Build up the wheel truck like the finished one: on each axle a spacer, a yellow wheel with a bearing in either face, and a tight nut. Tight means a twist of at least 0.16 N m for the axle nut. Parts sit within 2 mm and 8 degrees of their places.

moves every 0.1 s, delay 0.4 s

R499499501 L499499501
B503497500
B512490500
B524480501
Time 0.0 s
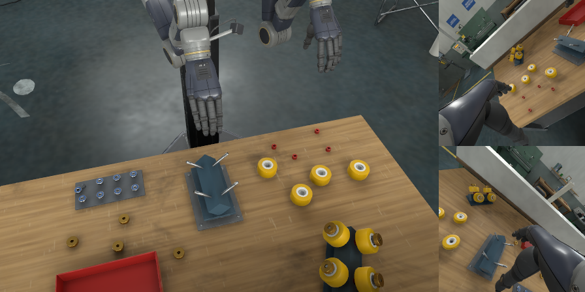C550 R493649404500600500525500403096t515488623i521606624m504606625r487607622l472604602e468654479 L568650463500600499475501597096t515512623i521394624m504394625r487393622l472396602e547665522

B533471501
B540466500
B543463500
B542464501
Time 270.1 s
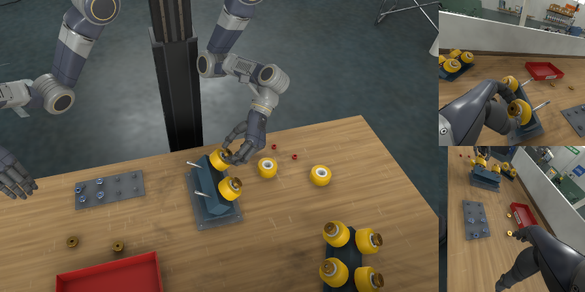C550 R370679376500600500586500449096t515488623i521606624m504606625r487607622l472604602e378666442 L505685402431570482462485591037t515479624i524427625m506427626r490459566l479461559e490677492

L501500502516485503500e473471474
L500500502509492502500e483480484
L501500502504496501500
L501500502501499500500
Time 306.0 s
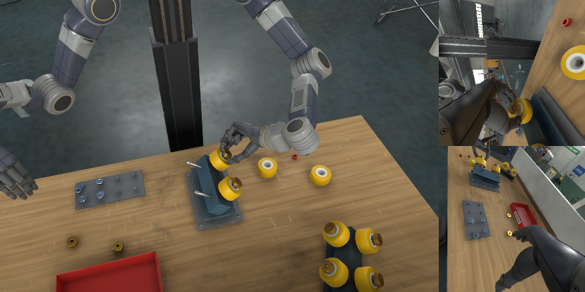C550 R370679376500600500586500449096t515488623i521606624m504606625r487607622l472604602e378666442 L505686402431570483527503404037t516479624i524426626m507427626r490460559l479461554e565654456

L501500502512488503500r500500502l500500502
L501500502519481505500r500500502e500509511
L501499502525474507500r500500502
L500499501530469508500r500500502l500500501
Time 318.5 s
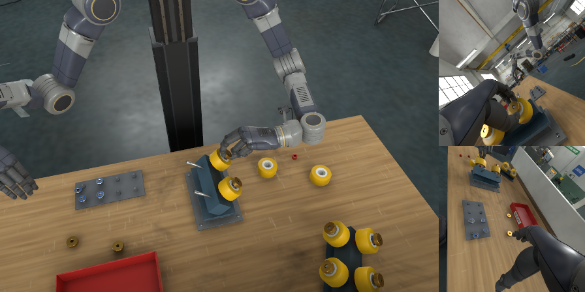C550 R370679376500600500586500449096t515488623i521606624m504606625r487607622l472604602e378666442 L505686401431570482570571508020t516469624i524434625m506436625r490460563l479461557e557674484

L500498501485515496500m501517492r500499497l500499498
L500499502486515496500
L500499502486515496500t501465483r500499498l500499498
L501499502486515496500
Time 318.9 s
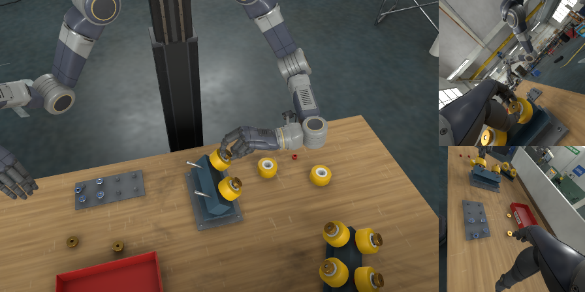C550 R370679376500600500586500449096t515488623i521606624m504606625r487607622l472604602e378666442 L505686401430570482572569490019t516469624i524434625m504437625r490460560l479461554e560671480

L501499503485515496500
L501500503485515496500t498465483m500515493r500499499l500499499
L501500503486515497500e505488485
L501500504488512497500t495465483r500498499
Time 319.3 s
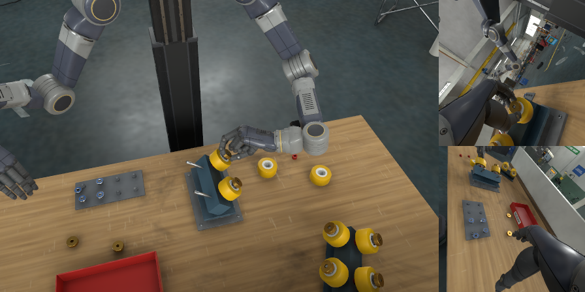C550 R370679376500600500586500449096t515488623i521606624m504606625r487607622l472604602e378666442 L505686401431570482569557455019t519470624i523433625m505438624r490459557l479460552e563665469

L501501504491509497500
L502501504495506498500t496465483i499522492m501512494
hold
hold
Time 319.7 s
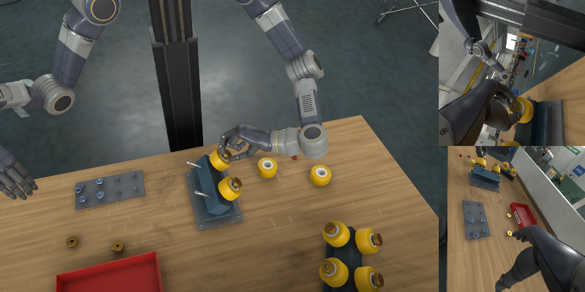C550 R370679376500600500586500449096t515488623i521606624m504606625r487607622l472604602e378666442 L504685401430569482559542431018t519469624i522432625m504440624r490458556l478459551e564661463

hold
Lt497465483
hold
hold
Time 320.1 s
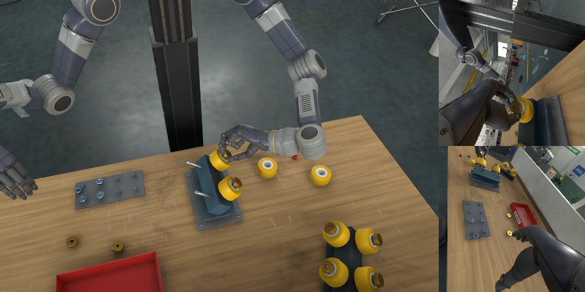C550 R370679376500600500586500449096t515488623i521606624m504606625r487607622l472604602e378666442 L504685401430569482555536425018t518469624i524433625m505440624r490457556l478459551e564660462

L502501503497503499500
L503501503494506498500t506469486
L505503502493507497500t515478491i496520494m500513494
L505503500492508497500t513487495
L505503499491509496500t512487495i497518494m499515494
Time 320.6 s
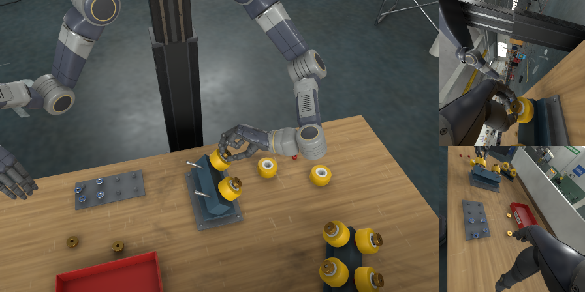C550 R370679376500600500586500449096t515488623i521606624m504606625r487607622l472604602e378666442 L504685401430569482555536425015t509467622i525433625m505440624r490457556l478459551e564660462

L505504500491509496500t512485493i497520493m498516493
L504505500492507497500t512484492m498517492
L504505500493505497500t513483491i497521492m500517491
L504505499496503497500t513482491m502518491
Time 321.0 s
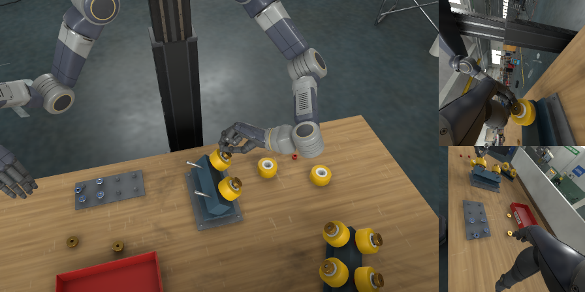C550 R369679376500600500586499449096t515488623i521606624m504606625r487607622l472604602e378666442 L503684402430569483546526415000t506447615i523438625m507443623r490457556l478459551e564658459

L505505497t512482491i498520492m496518491
hold
Lt512482490m499520489
Lt512482490i500521491
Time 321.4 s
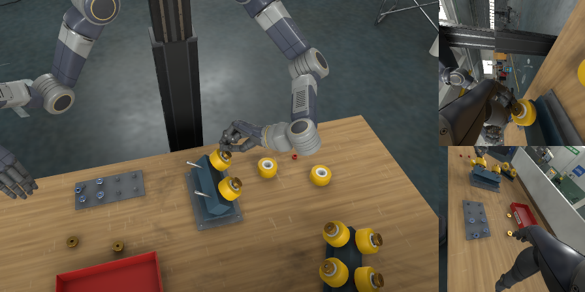C550 R370679376500600500586500449096t515488623i521606624m504606625r487607622l472604602e378666442 L503684403430569483536514408000t507447616i522441625m509444624r490457556l478459551e565656458

Lm497521489
hold
hold
Lt512486493i503518493m499517491r500500501l500500501
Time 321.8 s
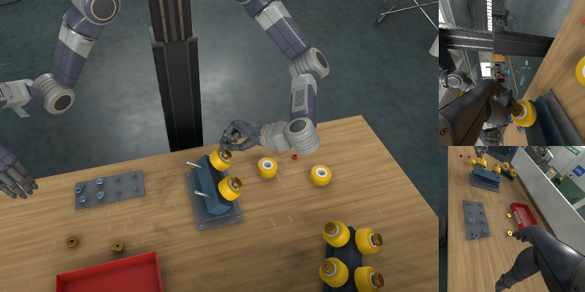C550 R370679376500600500586500449096t515488623i521606624m504606625r487607622l472604602e378666442 L504684403430570484534513407000t506446617i518441625m506443625r490457556l478459551e565656457

Lt509505502i505505497m500503496r500502503
Lt505528507i504490500m500487500r500502506l501502505
Lt503536507i502484500m501482500l501502508
Lt505541508i503482500m500484501
Lt508543506i502488500r500500502
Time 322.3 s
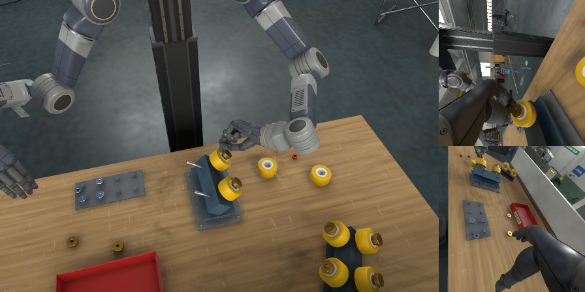C550 R370679376500600500586500449096t515488623i521606624m504606625r487607622l472604602e378666442 L503685403430570484534513407000t506446617i520442625m505442626r490458557l478459551e565656457

Lt515531501i501496500r500500502
Lt506504500
Lt502492500r500500502
Lt498488501i500501500r500500502
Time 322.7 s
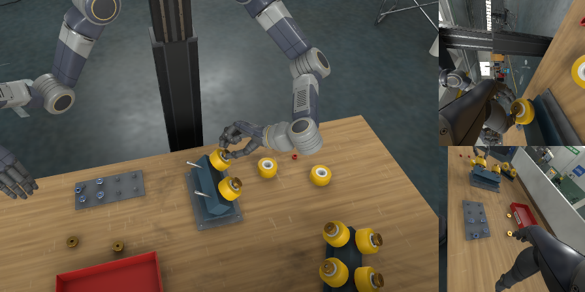C550 R370679376500600500586500449096t515488623i521606624m504606625r487607622l472604602e378666442 L505686402431570483535512407044t510483624i524423625m506425626r490459562l479461559e565656457

Lt498493500
hold
hold
Lt500499500
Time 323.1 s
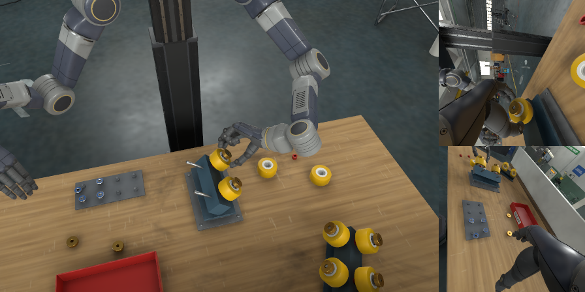C550 R370679376500600500586500449096t515488623i521606624m504606625r487607622l472604602e378666442 L504686402431570483536512407049t516488624i523423625m506424626r490459564l479461559e565656457

hold
hold
L504496502
L508493503
L511490504e507494502
